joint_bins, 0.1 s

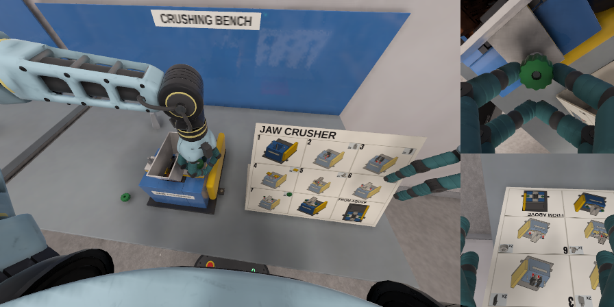R joints 90 99 -56 131 114 -115 -53, 284 -369 270, 0 0 -100, 0 100 0, 112, tips 19 -66 131, 19 66 131, -19 66 131, -19 -66 131. L joints -55 140 69 126 -67 77 38, 348 102 184, 0 0 -100, 76 -65 0, 21, tips 18 18 130, 19 -20 131, -19 -6 126, -19 4 125. Torso joints 630. Camera 127 5 543, 60 5 -80, 9 -100 0

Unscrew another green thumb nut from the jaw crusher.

128 128 128 128 128 128 128 255 128 128 128 128 128 128 128 128 128 128 128 128 132 129 124 127 130 124 153 16 128 130 129 128 126 130 128 126 129 128 130 129 128
